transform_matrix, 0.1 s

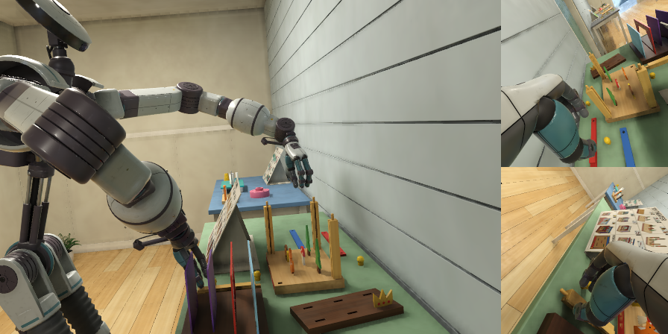R 421 -95 817, 34 0 -94, 0 100 0, 32, tips 22 32 153, 30 84 155, 5 84 155. L 795 296 1004, 4 -13 -99, -30 94 -14, 44, tips 21 -25 153, 29 -90 154, 6 -90 154. Base. Camera 555 -1224 1252, 4 99 -11, 100 -5 -9
right matrix: -0.940 0.003 0.342 0.421 0.002 1.000 -0.001 -0.095 -0.342 -0.001 -0.940 0.817; gripper: 0.032; thumb: 0.022 0.032 0.153; index: 0.030 0.084 0.155; middle: 0.005 0.084 0.155
left matrix: -0.952 -0.304 0.037 0.795 -0.307 0.943 -0.132 0.296 0.005 -0.137 -0.991 1.004; gripper: 0.044; thumb: 0.021 -0.025 0.153; index: 0.029 -0.090 0.154; middle: 0.006 -0.090 0.154
base: 0.000 0.000 0.000

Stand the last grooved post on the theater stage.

right matrix: -0.940 0.003 0.342 0.421 0.002 1.000 -0.001 -0.094 -0.342 0.000 -0.940 0.814; thumb: 0.022 0.032 0.154
left matrix: -0.952 -0.304 0.037 0.795 -0.306 0.943 -0.132 0.296 0.005 -0.137 -0.991 1.004; index: 0.029 -0.089 0.154
